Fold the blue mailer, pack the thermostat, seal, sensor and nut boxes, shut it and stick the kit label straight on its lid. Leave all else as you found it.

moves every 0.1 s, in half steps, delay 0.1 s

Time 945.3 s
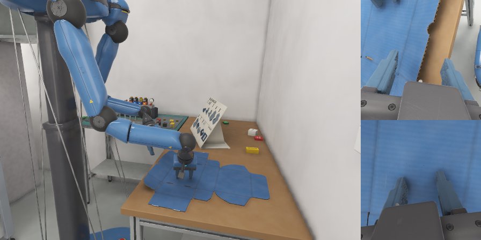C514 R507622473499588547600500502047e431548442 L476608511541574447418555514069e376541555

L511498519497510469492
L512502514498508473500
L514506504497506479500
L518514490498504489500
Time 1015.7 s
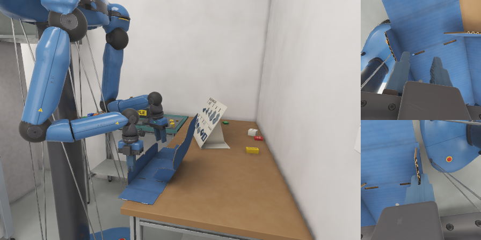C514 R450610463500600500402500520002e380554426 L476600528514599508574495433035e397557557

L479498515492470507500
L481498514491470505500
L479496513493470504504
L479498513494470505500
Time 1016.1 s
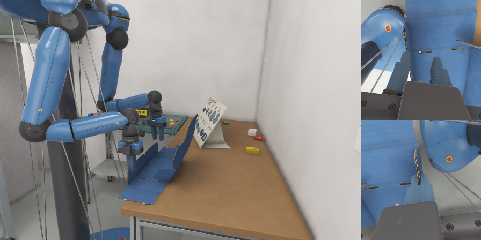C514 R450610463500600500402500520002e380554426 L472599531508600504588494453035e394556557

L482498513491472505500
L486498512493478504497
L488500508497484503500
L493500504498490501500
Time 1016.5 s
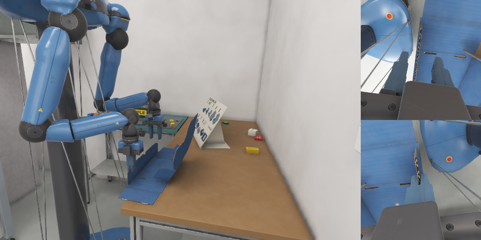C514 R450610463500600500402500520002e380554426 L468599534505600499596495473039e390555556

hold
hold
hold
hold
L502510499501502502495
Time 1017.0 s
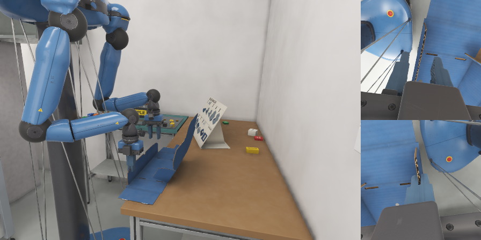C514 R450610463500600500402500520002e380554426 L467599535504600499597496477036e389555556

L503524500501502504488
L504538499502502506500
L503546497502502506500
L500542500
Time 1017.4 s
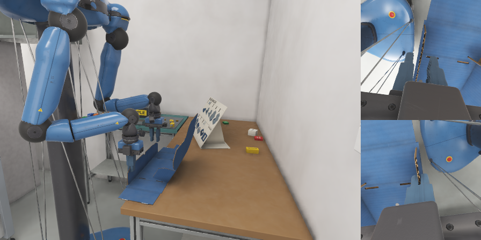C514 R450610463500600500402500520002e380554426 L467604534501600500597499476024e390555555

L498532501
L498518501
L500504500500500500503
hold
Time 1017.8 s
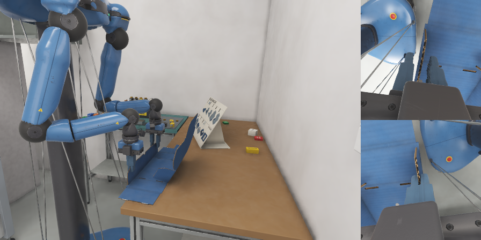C514 R450610463500600500402500520002e380554426 L467611534500600500597500475024e391555555

L500500500500500500476
hold
hold
hold
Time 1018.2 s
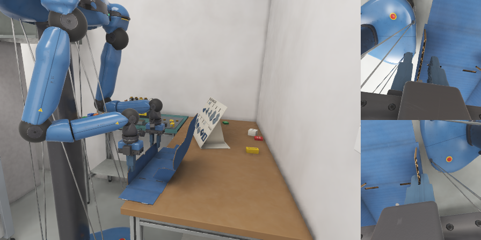C514 R450610463500600500402500520002e380554426 L467611534500600500597501475027e391555555

hold
hold
hold
hold
R501500502 L500498500500506500500
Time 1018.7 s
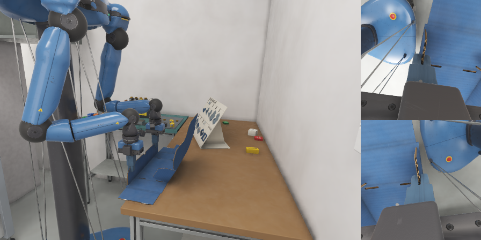C514 R450610463500600500402500520002e380554426 L467611535500600500597500475002e390555555

R503500500501496502500 L502500499500512500500
R506500498500486500500 L503500497498518501500
R509502498502476499500 L505500496500524500500
R509502498502470499500 L505500496500528500500
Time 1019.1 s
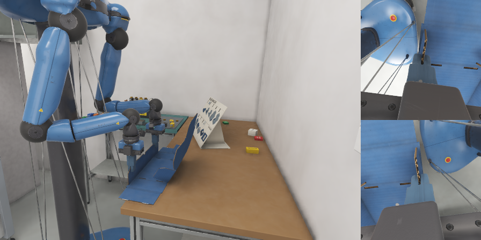C514 R451610463500600500401500515002e380554426 L468611534500600500595500467002e391556555

R510500499500468500500 L506500495498530501500
R510500499500468500500 L505500493498530501500
R510500499500468500500 L505500493500530500500
R510500502500464500500 L503498495500532500500
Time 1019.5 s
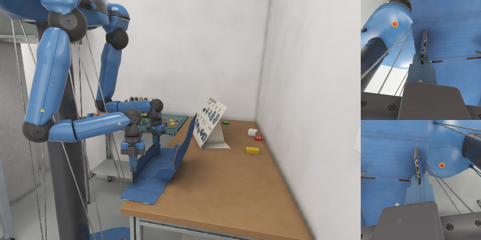C514 R453611463500600500400500491002e381555428 L469611533500600500585500447002e392556555

R510502502500462500500 L500498494500534500500
R510502502500462500500 L501498492498534501500
R510502502500462500500 L502498490498534501500
R510502502500462500500 L502498490498536501500
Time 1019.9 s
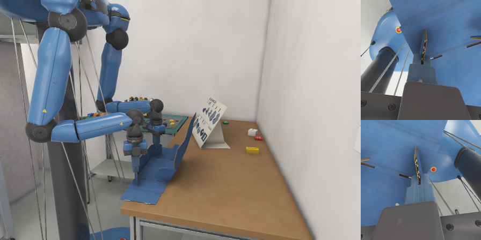C514 R455611463500600500407500464002e383555429 L469611532500600500569500428002e393556555

R511502504500464500500 L502500490498534501500
R511502504500464500500 L503500492498534501500
R510502505500464500500 L505500490498536501500
R508502506500464500500 L504500489500536500500
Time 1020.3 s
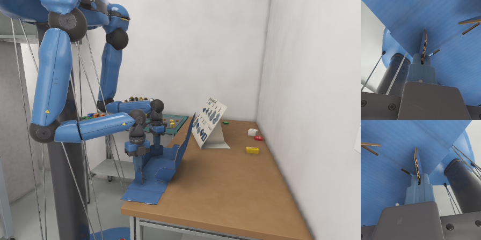C514 R457611464499600501421500439002e385556430 L470611530500600500547500412002e395557556

R507502508500464500500 L504498489500536500500
R505502509500464500500 L504500489500536500500
R505502509500464500500 L504500489498536501500
R505502509502464499500 L501500489497536500500
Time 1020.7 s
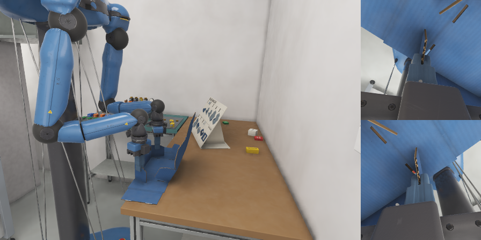C514 R459611465499600500441500419002e387557431 L471611528500600501520501402002e397557556

R502502509502464499500 L501498489499536498500
R502500509499464498500 L501498489500534500500
R503500510500464500500 L499498490500534500500
R503500510500466500500 L497500490498536501500
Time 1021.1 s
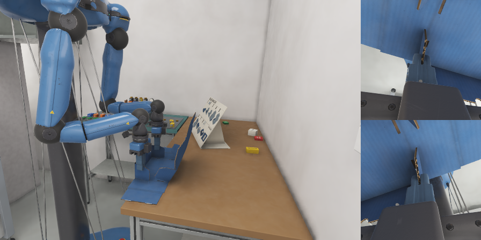C514 R460611467500600500466500406002e389557431 L471611526500600500493500400002e398557556

R501500510500464500500 L499500490498536501500
R499500511500464500500 L499500490500536500500
R498500510500464500500 L497500490500536500500
R499500508500464500500 L495498491500536500500
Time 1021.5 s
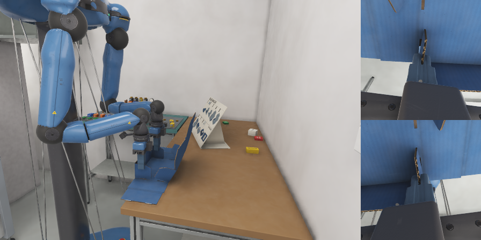C514 R460611469500600500493500400002e390557431 L471611524500600500465500406002e398557557

R499502508500464500500 L495498491500534500500
R498502510500464500500 L493500492498536501500
R496500511500464500500 L493500492498536501500
R496502511500464500500 L493500492501536502500
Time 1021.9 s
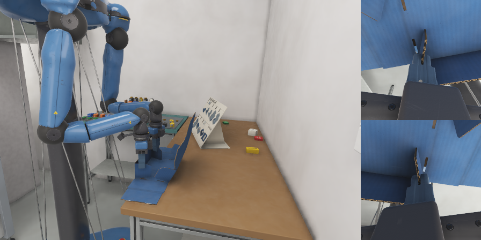C514 R460611472500600500521500402002e391557431 L470611522500600500441500419002e398557557

R495502510501466502500 L493498492501536502500
R497502508500470500500 L493498492501532502500
R495500507500472500500 L495500494500526500500
R497500505500478500500 L495500494500520500500
